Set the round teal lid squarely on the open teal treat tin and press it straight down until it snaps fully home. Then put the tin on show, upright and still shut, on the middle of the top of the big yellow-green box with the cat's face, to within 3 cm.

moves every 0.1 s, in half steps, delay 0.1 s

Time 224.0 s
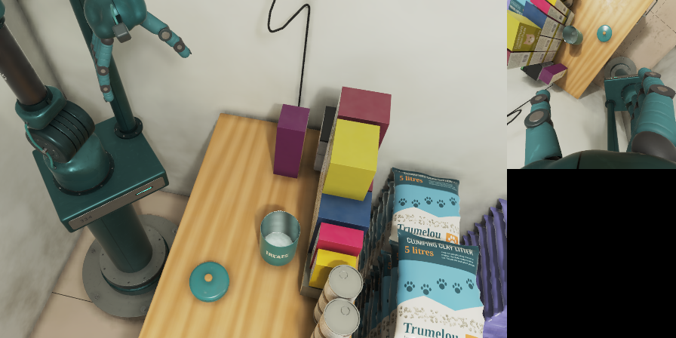C556 R453626393521597491409516461126t500424645i535574647m512574647r488574647l465574647

hold
Ri500503499l500503499
Ri500511495l500511495
Ri500517491l500517491
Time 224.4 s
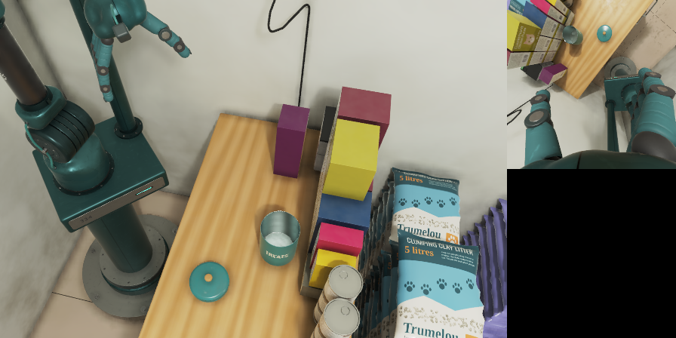C556 R453626393521597491409516461126t500424645i535575646m512574647r488574647l465575646

Ri500521487l500521487
Ri500517489l500517489
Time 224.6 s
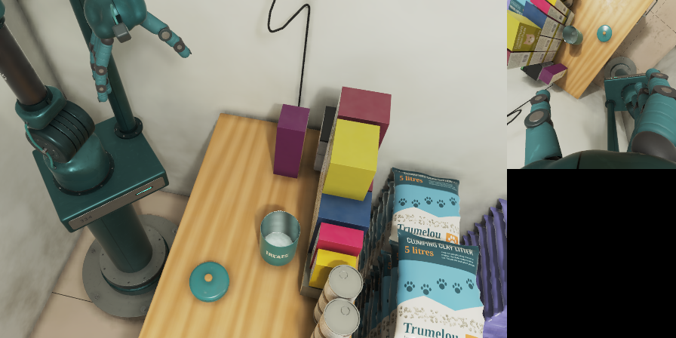C556 R453626393521597491409516461126t500424645i535586641m512574647r488574647l465586641

Ri500512492l500512492
Ri500507494l500507494
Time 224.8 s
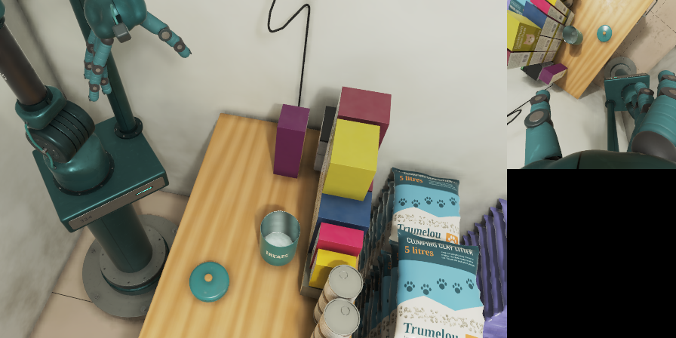C556 R453626393521597491409516461126t500424644i535597634m512574647r488574647l465597634

Ri500504496l500504496
hold
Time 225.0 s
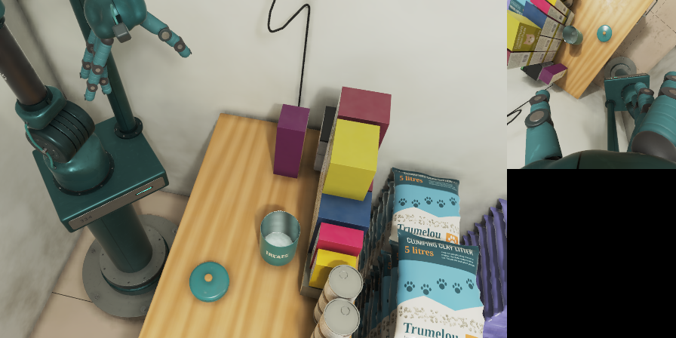C556 R453626393521597491409516461126t500424644i535600631m512574647r488574647l465600631

R502514497498496499500
R507534491495492496500
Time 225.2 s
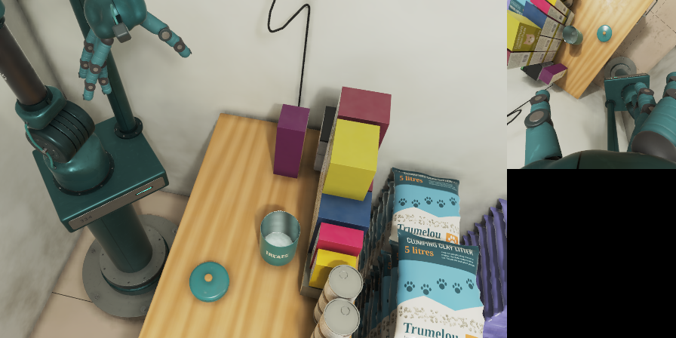C556 R453626393521597491409516461126t500424644i535602629m512574647r488574647l465602629

R511558483492488497500
R514574478489484494500
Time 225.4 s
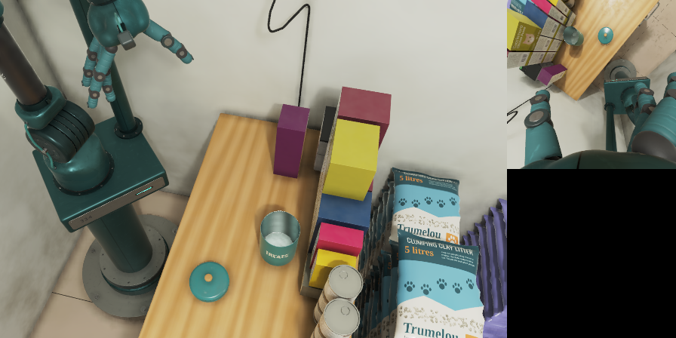C556 R454631392522597490411516458126t500424644i535602629m512574647r488574647l465602629

R518590473489480491500
R518600471487476490500
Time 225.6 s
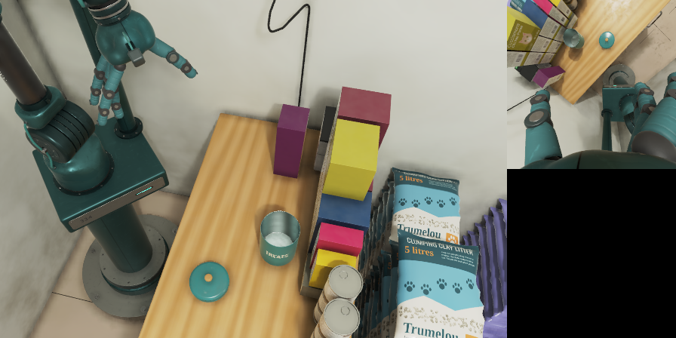C556 R456639389525596488414516451126t500424644i535603629m512574647r488574647l465603629

R517608468486476492500
R518610466485474491500
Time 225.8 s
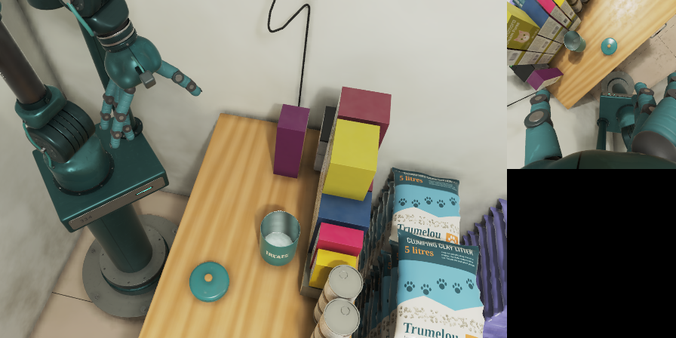C556 R458650386529595486419516443126t500424644i535603629m512574647r488574647l465603629

R518610463486474489500
R517610465486476489500
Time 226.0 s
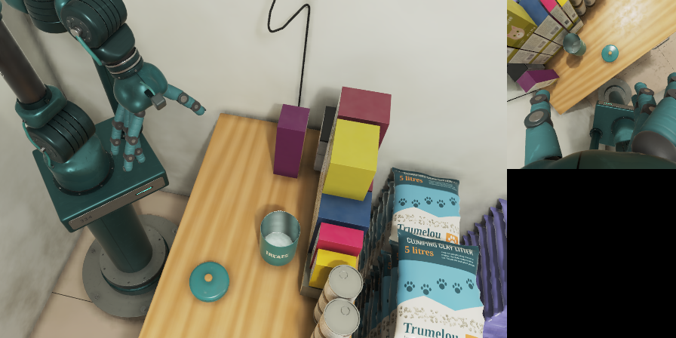C556 R460661382533593484426516435126t500424644i535603629m512574647r488574647l465603629

R517610465485476491500
R515610464485476491500
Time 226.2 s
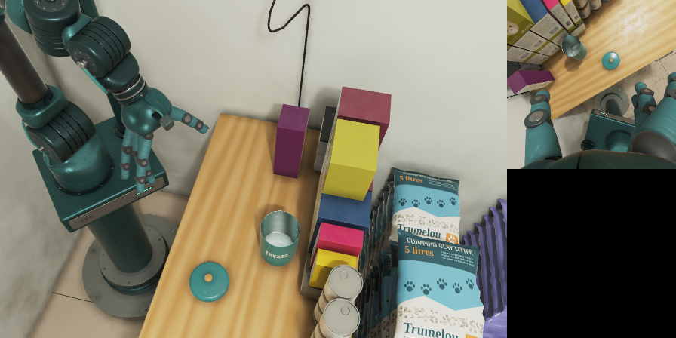C556 R462673379538591483432515428126t500424644i535603629m512574647r488574647l465603629

R517610462485476491500
R515610461486474489500
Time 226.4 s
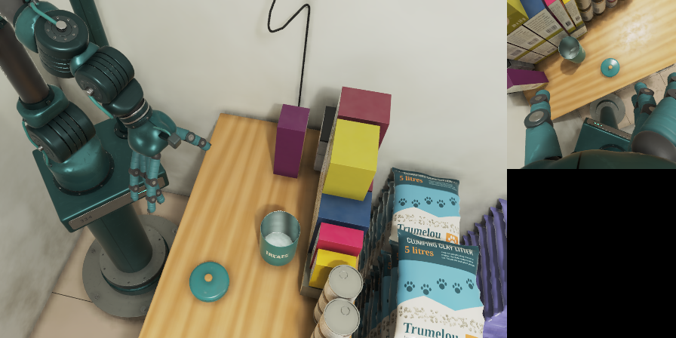C556 R464684375542589482439513422126t500424644i535603629m512574647r488574647l465603629

R515612461484474488500
R512610461485476491500
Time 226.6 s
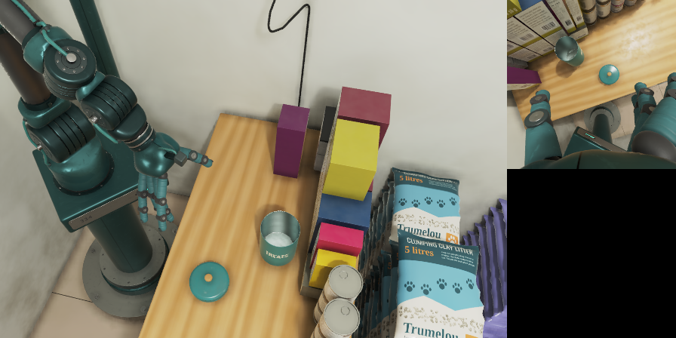C556 R465696371547586482448511416126t500424644i535603629m512574647r488574647l465603629

R513612460485476491500
R513610460485476491500
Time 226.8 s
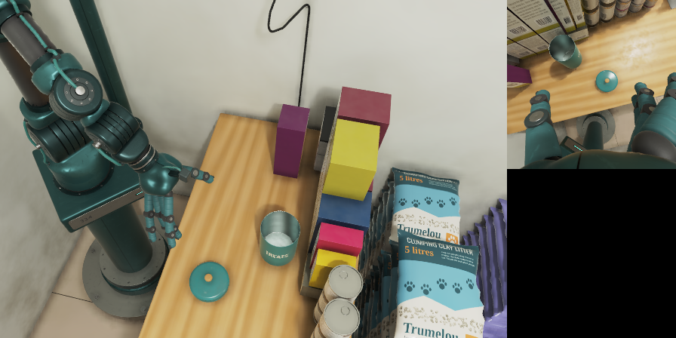C556 R467707367551584481456508411126t500424644i535603629m512574647r488574647l465603629

R512610459486476489500
R511612460486474489500
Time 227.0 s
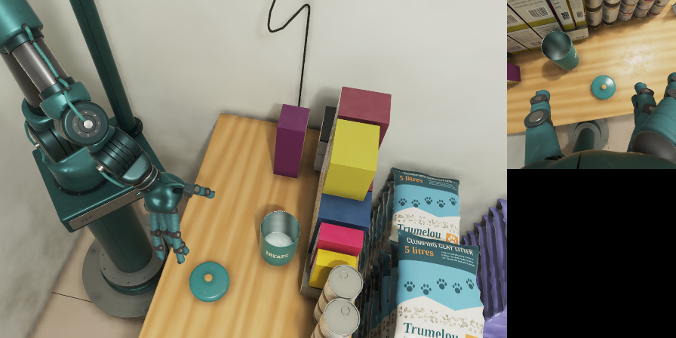C556 R468718363556581482464504407126t500424644i535603629m512574647r488574647l465603629

R508612463485476491500
R507612468485476491500
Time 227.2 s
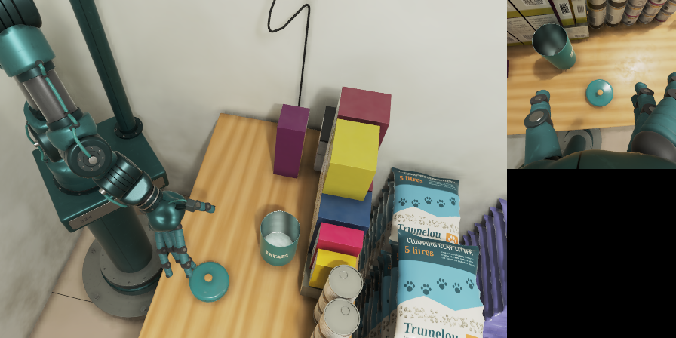C556 R469730359560578484473501404126t500424644i535603629m512574647r488574647l465603629

R506612472489480491500
R505612474492486494500
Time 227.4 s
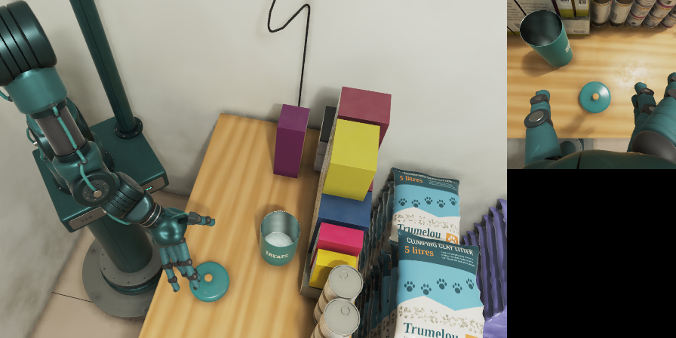C556 R470741356564575485481496402126t500424644i535603629m512574647r488574647l465603629

R504608478495490496500
R502600484497496498500
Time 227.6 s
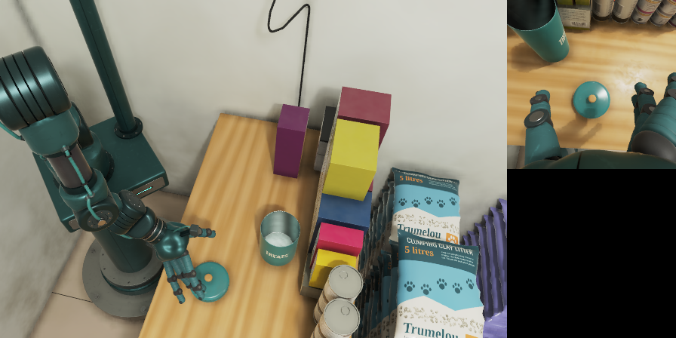C556 R471753353566574486485494401126t500424644i535603629m512574647r488574647l465603629

R502588491
R501576496
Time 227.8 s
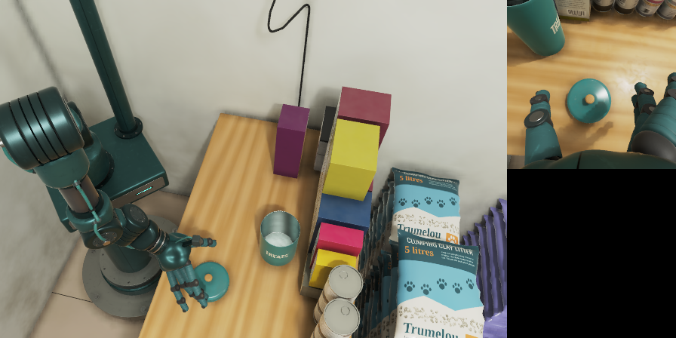C556 R471763352566573486487493401126t500424644i535603629m512574647r488574647l465603629

R500560497
R500546500
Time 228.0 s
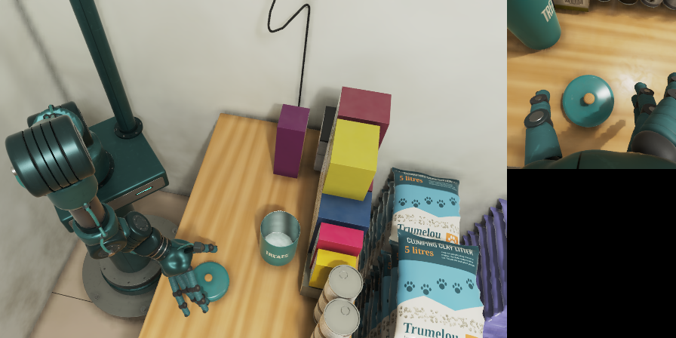C556 R471770351567573486486493401126t500424644i535603629m512574647r488574647l465603629

R500530500
R500514500
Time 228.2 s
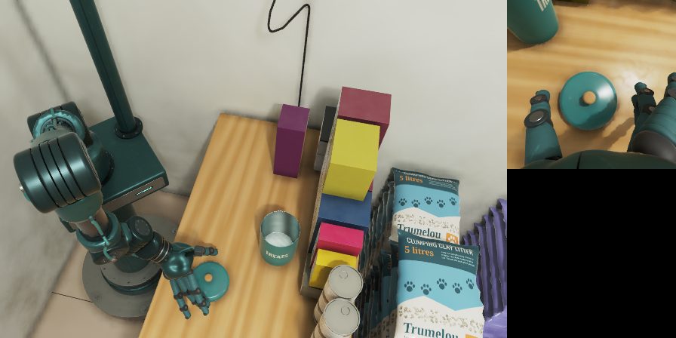C556 R471775351567573486486493401126t500424644i535603629m512574647r488574647l465603629

hold
hold
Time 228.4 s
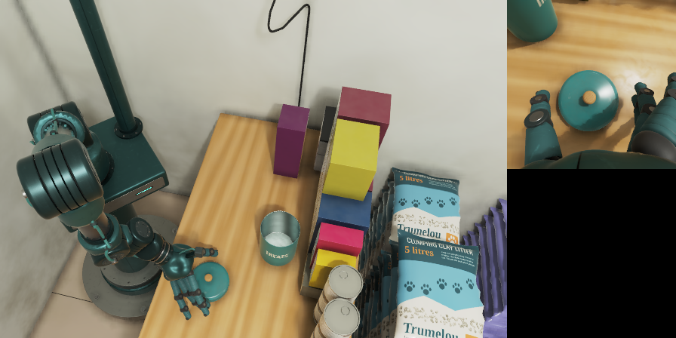C556 R471776351567573486486493401126t500424644i535603629m512574647r488574647l465603629

R500506503
R500514503
R500518503500498500500
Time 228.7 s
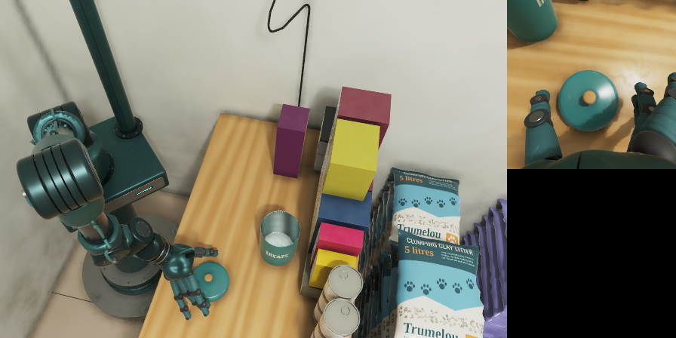C556 R471776351567573486486493401126t500424644i535603629m512574647r488574647l465603629

R500518503
R500518503
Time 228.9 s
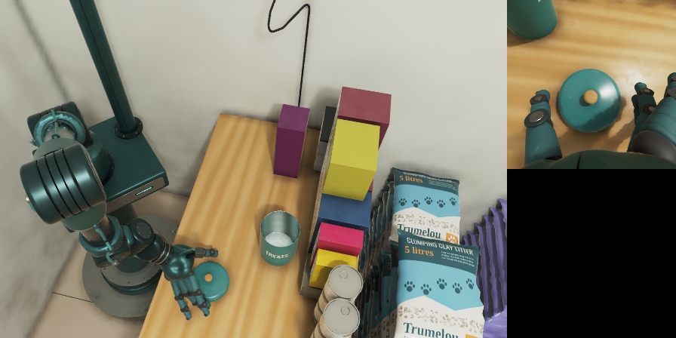C556 R471778352567573486487493401126t500424644i535603629m512574647r488574647l465603629

R499516502
R500514500
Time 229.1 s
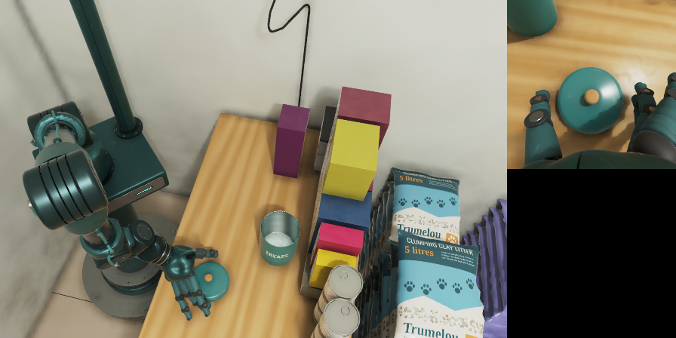C556 R471780352567573486487493401126t500424644i535603629m512574647r488574647l465603629

R500510500
hold
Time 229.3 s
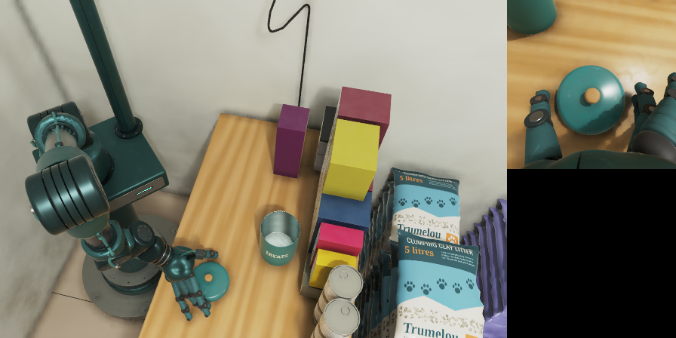C556 R471781352567573486487493401126t500424644i535603629m512574647r488574647l465603629

hold
hold
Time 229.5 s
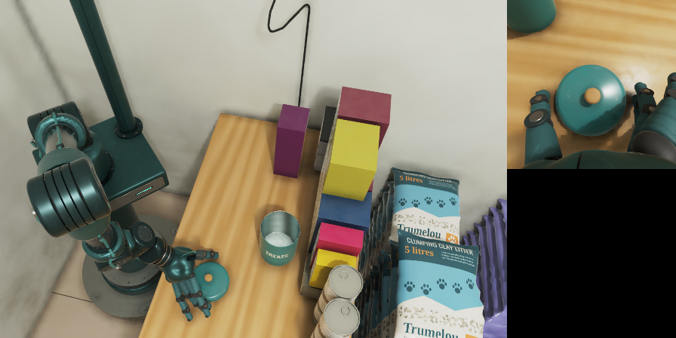C556 R471782352567573486487493401126t500424644i535603629m512574647r488574647l465603629

Rt500503500m500497500r500497500
Rt500507500m500493500r500493500
Rt500510500m500490500r500490500
Rt500511500m500490500r500490500
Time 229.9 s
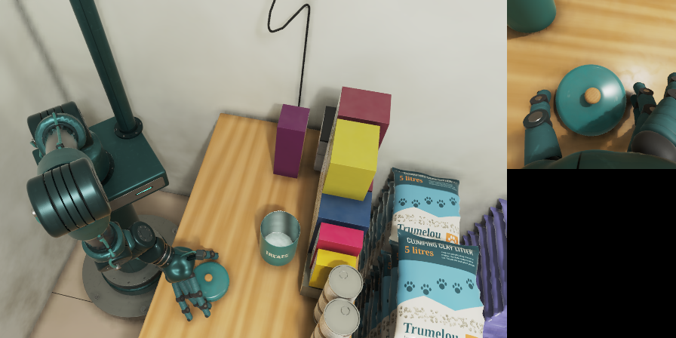C556 R471782352567573486487493401126t500427645i535603629m512570647r488570647l465603629

Rt500511500m500490500r500490500
Rt500509500m500489500r500489500
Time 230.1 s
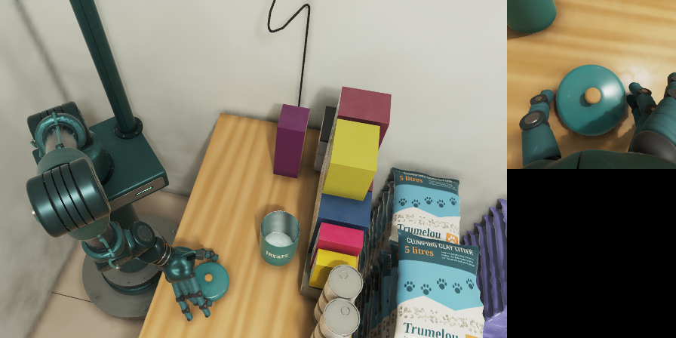C556 R471782352567573487487494401114t500432645i535603629m512563647r488563647l465603629

Rm500489500r500503500
Rt500502501i500500501m500498500r500497500l500500501
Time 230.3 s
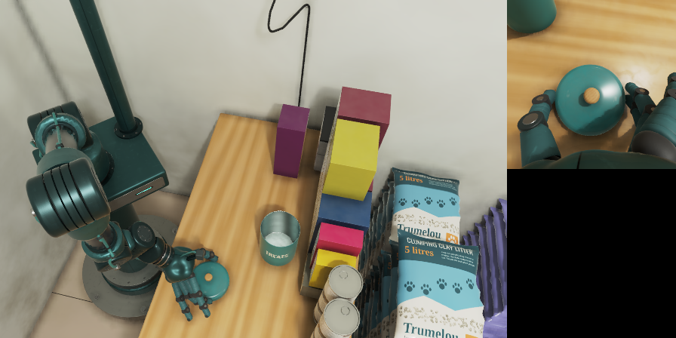C556 R471782352567573487487494401106t500435645i535603629m512558647r488560647l465603629

Rt500514503i500498502m500492501r500486502l500498502
Rt500526503i500495505m500484501r500473501l500495505
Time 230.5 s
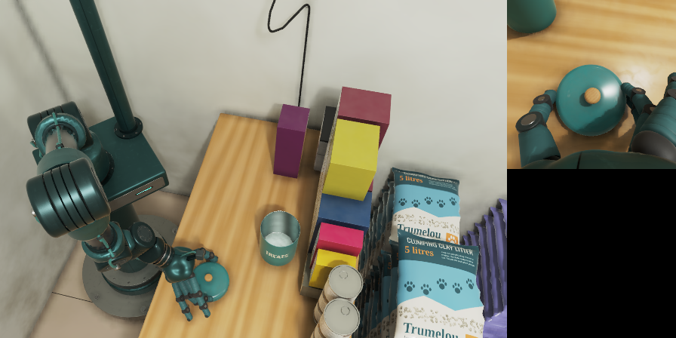C556 R471782352567573487487494401103t500436644i535603629m512552647r488562647l465603629

Rt500531502i500494505m500480500r500472501l500494505
Rt500532501i500494505m500479498r500467499l500494505
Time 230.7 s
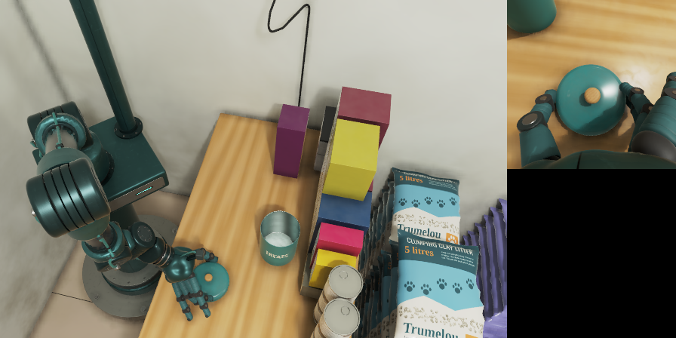C556 R471782352567573487487494401099t500437645i535601630m512548648r488560647l465601630

Rt500534499i500494505r500466499l500494505
Ri500494505l500494505
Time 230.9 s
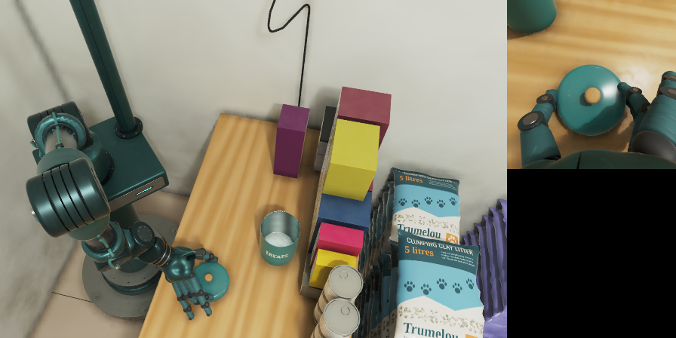C556 R471782352567573486487493401098t500438646i535597634m512547648r488560647l465597634

Ri500493505m500481498l500494505
Rt500534499m500510500
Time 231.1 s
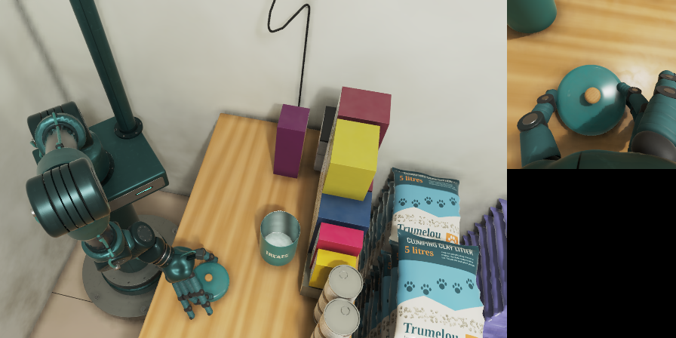C556 R471782352567573486487493401097t500438645i535595636m512546647r488560647l465596635

Rm500507501l500496503
Rm500514499r500465499l500497502
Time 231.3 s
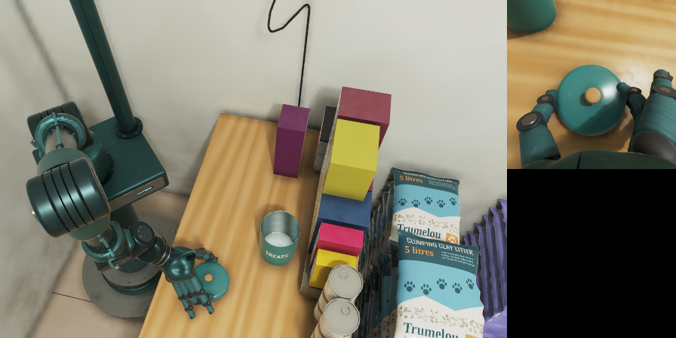C556 R471782352567573486487493401097t500439645i535590639m512547647r488560646l465595636

Rt500530499m500517497r500461499l499498501
Rm500517496l499499501
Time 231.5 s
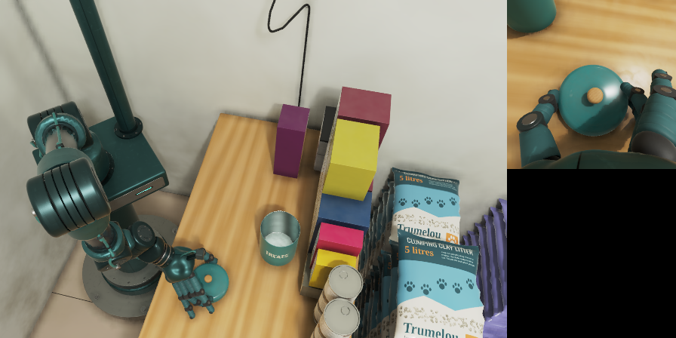C556 R471782352567573486487493401099t500442645i535589640m512554648r488563646l465595636

Rm500510498r500459499l499501499
Rm500504500l499503498
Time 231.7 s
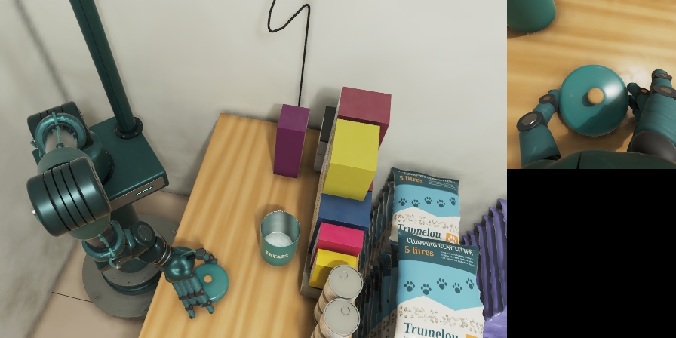C556 R471782352567573486487492401104t500442645i535589640m512565646r488564645l465594637

Rl498503498
hold
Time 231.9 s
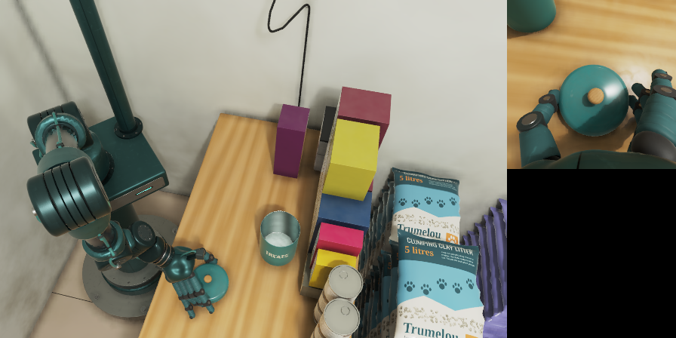C556 R471782352567573486487493401106t500442645i535589640m512569645r488564645l465595636

hold
Rm500503500
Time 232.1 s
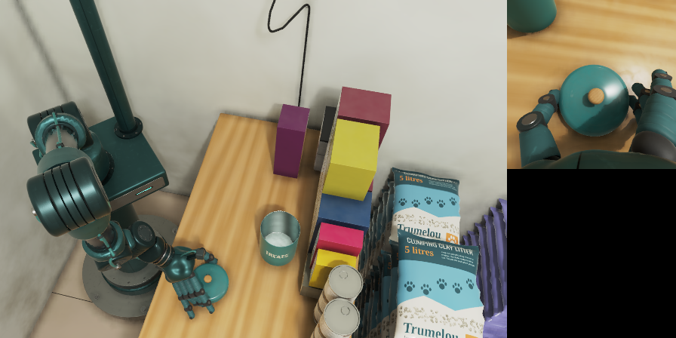C556 R471782352567573486487493401106t500443645i535589640m512569646r488564645l465597634

Rl500499501
hold
Rm500503500
R500492500m500503500
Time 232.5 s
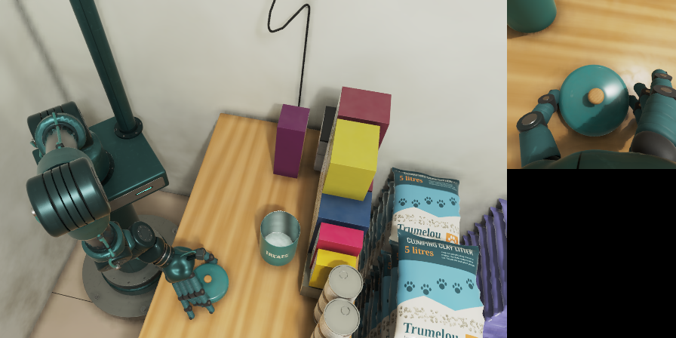C556 R471782352567573486487493401107t500442645i535589640m512572645r488564645l465597634

R500476500500502500500m500504499
R503456500m500504499
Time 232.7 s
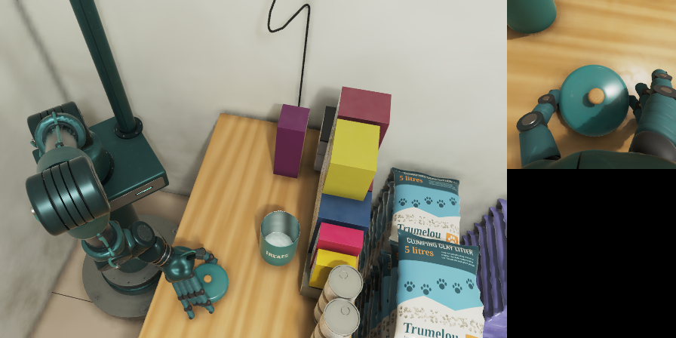C556 R471781352567573486487493401109t500443645i535589640m512575645r488564645l465596635

R504438501500504500500m500505499
R508422503500504500500
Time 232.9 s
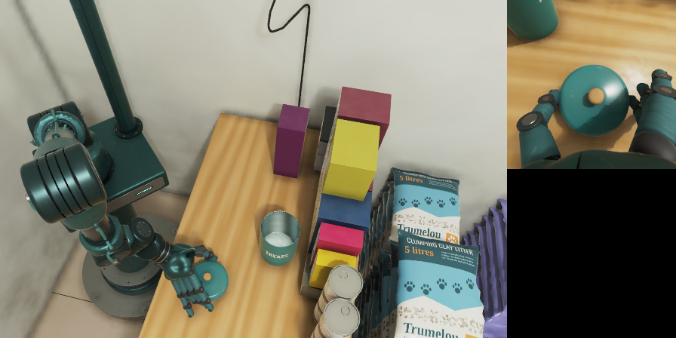C556 R471775352567573486486493401110t500442645i535589640m512577645r488564645l465596635

R512408507500504500500m500505498
R523400510500504500500
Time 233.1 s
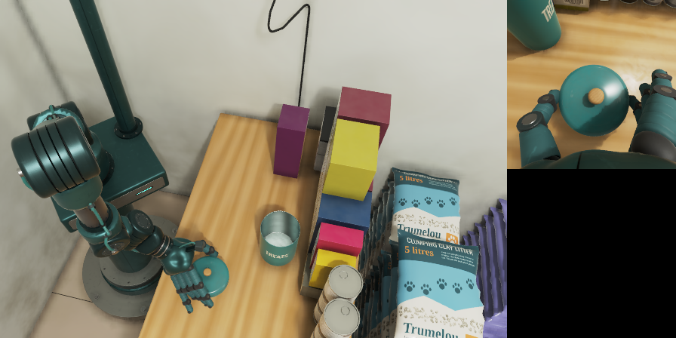C556 R472767353566573485484493401111t500442645i535589640m512580644r488564645l465596635

R535402514500504500500
R547412521500506500500
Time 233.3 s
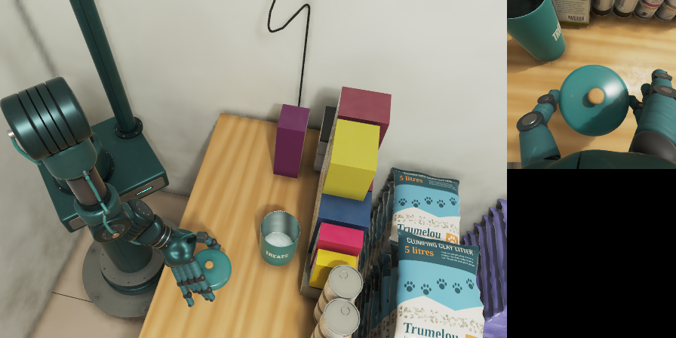C556 R475757354566573484483493402113t500442645i535589640m512582643r488564645l465596635

R556430526
R561450529500504500500
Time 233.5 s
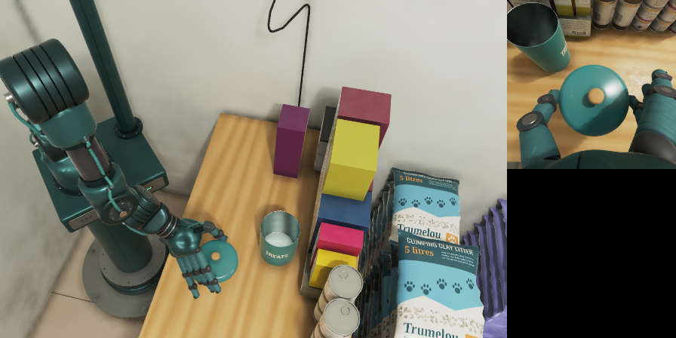C556 R480748356566573482481494402113t500442645i535589640m512583643r488564645l465596635

R557470531
R551482529500504500500
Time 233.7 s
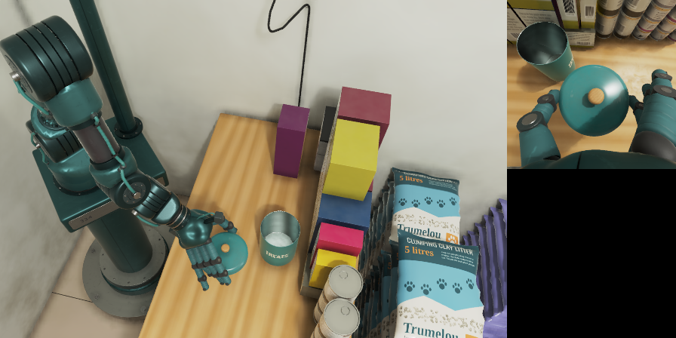C556 R486743359566573482480494402113t500442645i535589640m512583643r488564645l465596635

R542492525
R529496518
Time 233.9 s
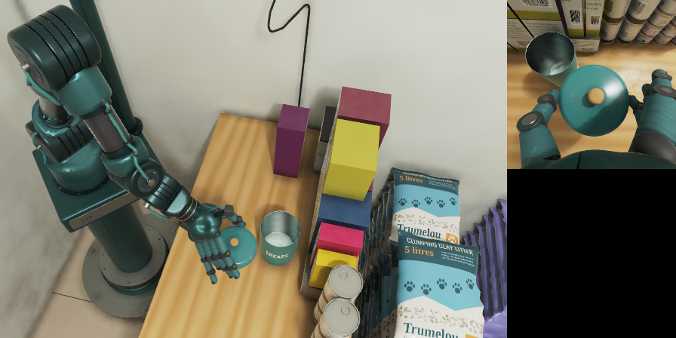C556 R491742362565573481478494403113t500442645i535589640m512583642r488564645l465596635

hold
hold
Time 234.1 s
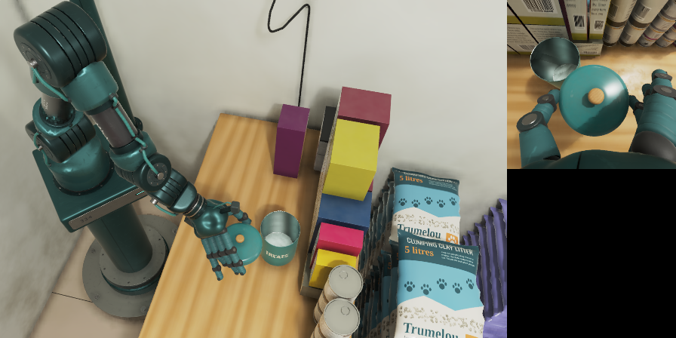C556 R494742364565573481478494403113t500442645i535589640m512583642r488564645l465596635

R500500500
hold
R503500502
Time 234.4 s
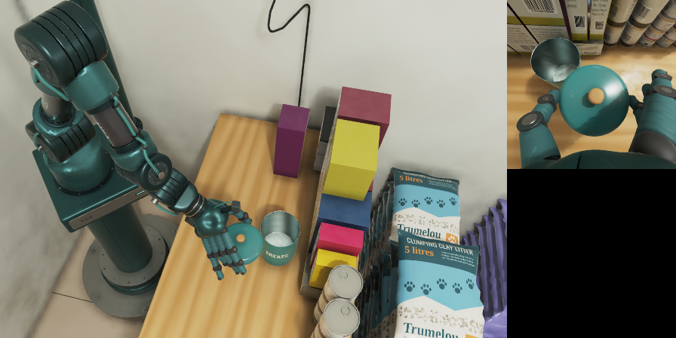C556 R494742364565573481478494403113t500442645i535589640m512583643r488564645l465596635

R518500509500502500500
R539500518
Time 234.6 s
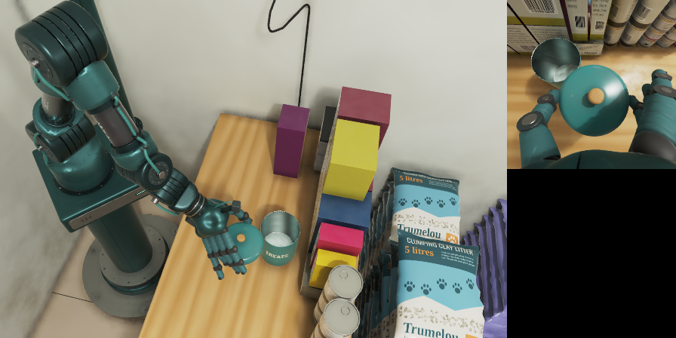C556 R494742364565573481478494403113t500442645i535589640m512583642r488564645l465596635

R559502528499504502500
R572502538
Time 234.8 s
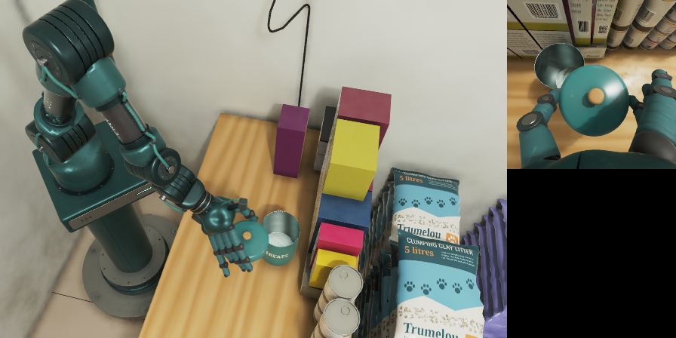C556 R499742366565573480477494403113t500442645i535589640m512583642r488564645l465596635

R575502540502504501500
R572504541502504501500
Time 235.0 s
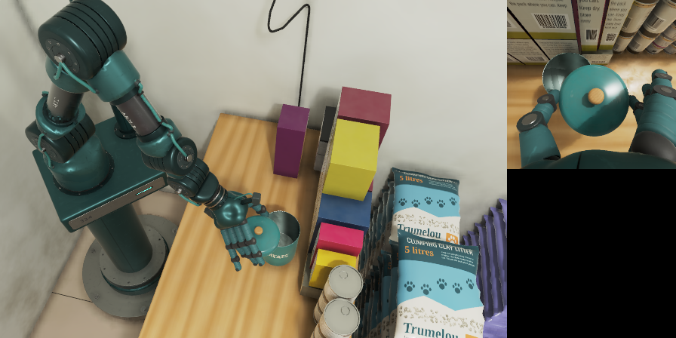C556 R507742370564574479476494403113t500442645i535589640m512583642r488564645l465596635

R559508538500504500500
R546514533
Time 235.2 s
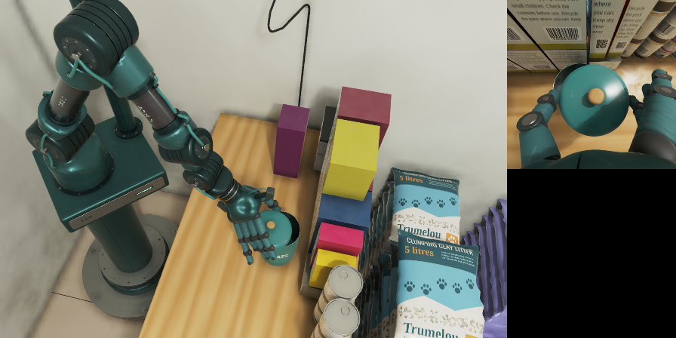C556 R514743374564574479475494403113t500442645i535589640m512583642r488564645l465596635

R530518520500502500500
R515520509
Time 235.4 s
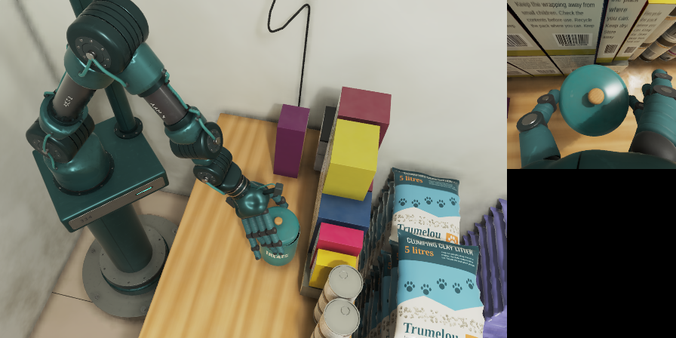C556 R519744377564574478474494404113t500442645i535589640m512583642r488564645l465596635

R505514504
hold
